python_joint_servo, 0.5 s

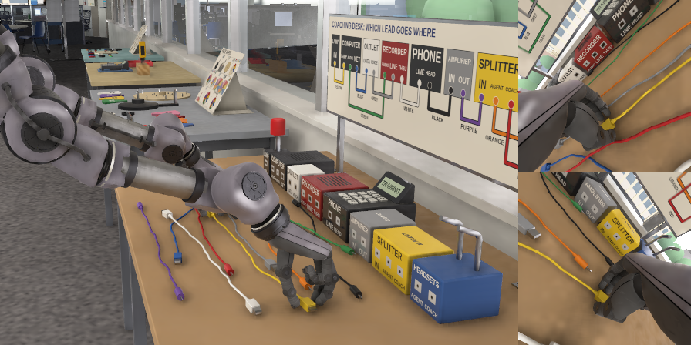R joints 25 -5 44 -27 -34 17, 606 -248 816, -1 -17 -99, 100 -4 0, 25, tips 15 27 125, 22 67 125, 5 67 126, -11 40 66, -27 38 60. L joints 31 -4 36 -22 -30 10, 627 248 816, 1 18 -98, -100 5 0, 25, tips 15 -27 124, 22 -67 125, 5 -67 125, -11 -40 66, -27 -38 60. Torso joints 603. Base. Camera 127 -1104 1291, 40 88 -26, 91 -42 0
right.servo_j([0.439, -0.094, 0.762, -0.464, -0.599, 0.302])
right.gripper.move(0.025)
right.move_thumb(0.015, 0.027, 0.125)
right.move_index(0.022, 0.067, 0.125)
right.move_middle(0.005, 0.067, 0.126)
right.move_ring(-0.011, 0.040, 0.066)
right.move_little(-0.027, 0.038, 0.060)
left.servo_j([0.534, -0.078, 0.622, -0.376, -0.528, 0.171])
left.gripper.move(0.025)
left.move_thumb(0.015, -0.027, 0.124)
left.move_index(0.022, -0.067, 0.125)
left.move_middle(0.005, -0.067, 0.125)
left.move_ring(-0.011, -0.040, 0.066)
left.move_little(-0.027, -0.038, 0.060)
torso.move(0.603)
base.move(0.000, 0.000, 0.000)

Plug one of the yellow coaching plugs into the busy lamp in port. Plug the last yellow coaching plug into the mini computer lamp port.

right.servo_j([0.445, -0.092, 0.737, -0.474, -0.580, 0.317])
right.move_index(0.022, 0.068, 0.126)
left.servo_j([0.536, -0.078, 0.601, -0.398, -0.511, 0.201])
left.move_index(0.022, -0.068, 0.126)
left.move_middle(0.005, -0.066, 0.125)
left.move_ring(-0.011, -0.040, 0.067)
